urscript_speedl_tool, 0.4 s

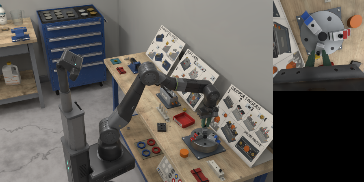R 424 1152 1364, -1 100 0, -96 -1 -29, 21. Base. Camera 2168, 1 56 83, 100 -1 0

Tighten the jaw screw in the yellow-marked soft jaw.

speedl(in_tool([0.000, -0.002, 0.000, 0.01, 0.01, -2.25]), a=5)
rq_move(206)
set_base([0.000, 0.000, 0.000])
